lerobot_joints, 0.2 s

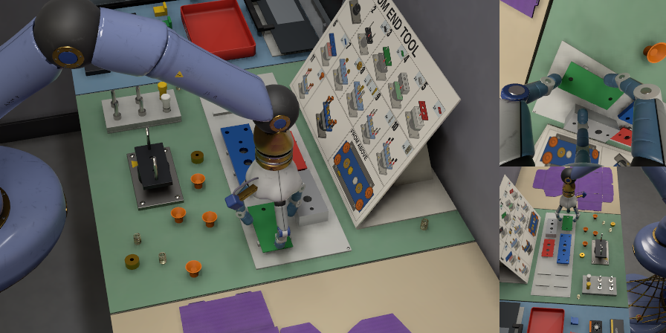R joints 30 43 19 88 -16 52 -93, 561 -156 42, 0 0 -100, 6 100 0, 69, tips 0 -43 147, 37 21 146, -37 21 146. Torso joints 539. Base. Camera 231 -1067 1092, 22 69 -69, 95 -30 0
{"j1.pos": 29.8, "j2.pos": 42.5, "j3.pos": 18.6, "j4.pos": 87.9, "j5.pos": -16.0, "j6.pos": 51.9, "j7.pos": -92.6, "grip.pos": 49, "thumb_x.pos": 0.0, "thumb_y.pos": -42.8, "thumb_z.pos": 146.6, "index_x.pos": 36.9, "index_y.pos": 21.1, "index_z.pos": 146.4, "middle_x.pos": -36.8, "middle_y.pos": 21.1, "middle_z.pos": 146.3, "t1.pos": 539.2, "forward.pos": 0.0, "left.pos": 0.0, "turn_left.pos": 0.0}

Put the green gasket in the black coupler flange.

{"j1.pos": 29.9, "j2.pos": 43.3, "j3.pos": 18.3, "j4.pos": 88.2, "j5.pos": -16.3, "j6.pos": 50.8, "j7.pos": -92.5, "grip.pos": 48, "thumb_x.pos": 0.0, "thumb_y.pos": -42.7, "thumb_z.pos": 146.3, "index_x.pos": 37.2, "index_y.pos": 21.5, "index_z.pos": 146.8, "middle_x.pos": -36.9, "middle_y.pos": 21.1, "middle_z.pos": 146.7, "t1.pos": 539.2, "forward.pos": 0.0, "left.pos": 0.1, "turn_left.pos": 0.0}
